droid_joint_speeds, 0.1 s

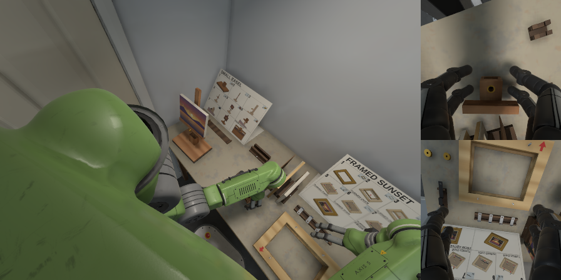R joints 13 -40 73 85 107 162 5, 376 -264 209, 0 0 -100, 0 100 0, 126, tips 18 -74 147, 18 74 147, -18 74 147, -18 -74 147. L joints -27 -26 65 51 135 126 43, 359 60 55, -18 11 -98, 50 87 0, 57, tips 19 36 147, 18 -37 147, -18 -37 147, -18 37 147. Torso joints 837. Base. Head 42 55. Camera 86 47 852, 42 38 -82, 66 -75 0

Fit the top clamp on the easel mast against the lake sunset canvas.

[0.00, 0.00, 0.00, 0.00, 0.00, 0.00, 0.00, 0.00, 0.000, 0.000, 0.000, 0.000, 0.000, 0.000, 0.000, 0.000, 0.000, 0.000, 0.000, 0.000, 0.00, 0.01, -0.14, 0.03, 0.10, -0.16, 0.10, 0.55, 0.000, 0.000, 0.000, 0.000, 0.000, 0.000, 0.000, 0.000, 0.000, 0.000, 0.000, 0.000, 0.000, 0.000, 0.000, 0.00, 0.00, 0.00]
